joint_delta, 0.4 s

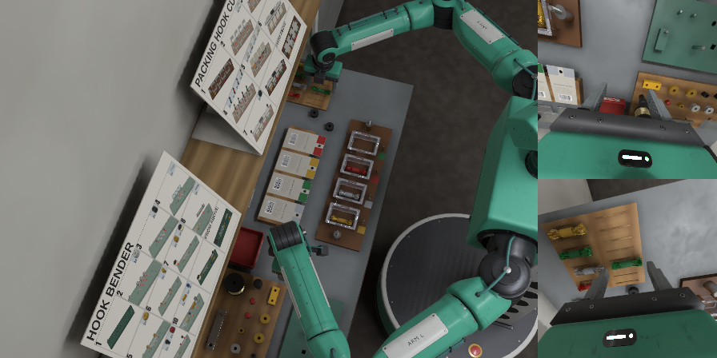R joints 69 49 -78 86 76 -84 -54, 644 -336 38, 0 0 -100, -100 0 0, 70. L joints 84 54 -91 107 -95 85 -127, 561 281 119, 0 0 -100, -1 100 0, 74. Torso joints 599. Base. Camera 387 742 1755, 17 -38 -91, -95 -31 -4

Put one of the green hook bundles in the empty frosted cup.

R492495498490495509491500 B500500500
